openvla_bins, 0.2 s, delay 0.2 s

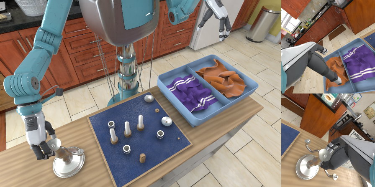R -309 178 540, 3 67 74, 19 73 -66, 47, tips 15 16 124, 24 78 126, 6 78 125. L 311 -270 693, -2 66 75, -69 -55 46, 96, tips 15 12 123, 21 -106 124, 4 -106 125. Base. Camera 713, 2 -66 -75

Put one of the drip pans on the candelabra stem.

128 128 128 128 128 128 139 128 122 129 128 132 128 128 131 129 128 128 128 128 128 128 255 128 128 128 128 128 128 128 128 128 128 128 128
